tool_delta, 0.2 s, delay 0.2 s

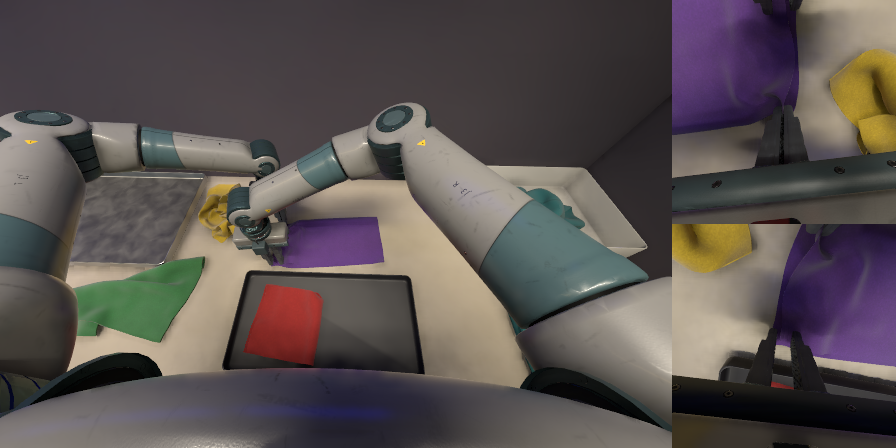R -181 662 321, 5 100 1, 100 -5 7, 20. L -174 647 457, 0 100 0, -100 0 -7, 2. Base. Camera 676, 0 83 57, 100 0 0

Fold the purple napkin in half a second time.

R499498502500500500506 L500500500500500500501 B500500500
